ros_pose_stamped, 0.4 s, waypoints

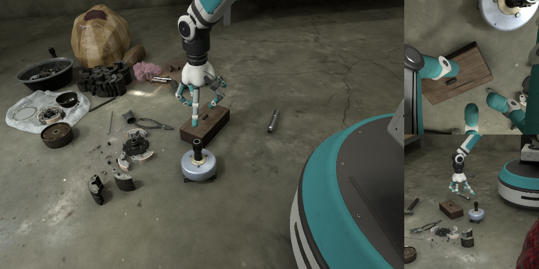R 474 -477 191, 0 0 -100, 86 -52 0, 44, tips 0 -37 139, 108 -35 133, 16 22 133, -16 21 133, -113 -37 129. Camera 513 219 686, -4 -74 -67, -99 10 -5
pose: {position: {x: 0.4743, y: -0.4772, z: 0.1908}, orientation: {x: -0.871, y: -0.491, z: 0.000, w: 0.001}}
gripper: {position: 0.0441}
thumb: {thumb_x: 0.0000, thumb_y: -0.0372, thumb_z: 0.1393}
index: {index_x: 0.1084, index_y: -0.0353, index_z: 0.1332}
middle: {middle_x: 0.0157, middle_y: 0.0217, middle_z: 0.1326}
ring: {ring_x: -0.0155, ring_y: 0.0212, ring_z: 0.1330}
little: {little_x: -0.1126, little_y: -0.0366, little_z: 0.1290}

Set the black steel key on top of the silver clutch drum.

pose: {position: {x: 0.4660, y: -0.5142, z: 0.1835}, orientation: {x: -0.879, y: -0.478, z: -0.002, w: -0.001}}
gripper: {position: 0.0247}
thumb: {thumb_x: 0.0000, thumb_y: -0.0222, thumb_z: 0.1329}
index: {index_x: 0.1127, index_y: -0.0360, index_z: 0.1297}
middle: {middle_x: 0.0110, middle_y: 0.0149, middle_z: 0.1327}
ring: {ring_x: -0.0108, ring_y: 0.0147, ring_z: 0.1329}
little: {little_x: -0.1132, little_y: -0.0370, little_z: 0.1286}
